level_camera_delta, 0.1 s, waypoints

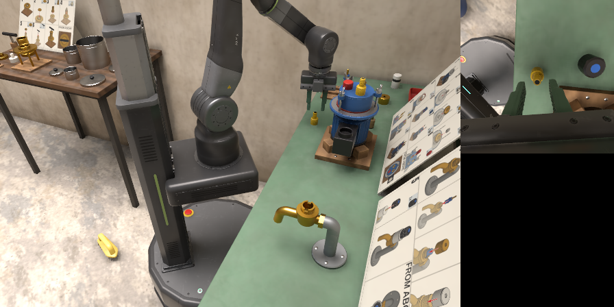R 255 628 1046, 0 100 0, 97 0 -23, 36. Base. Camera 1459, -4 61 79, 100 6 0

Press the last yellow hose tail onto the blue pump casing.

R500525501500500500500 B500500500
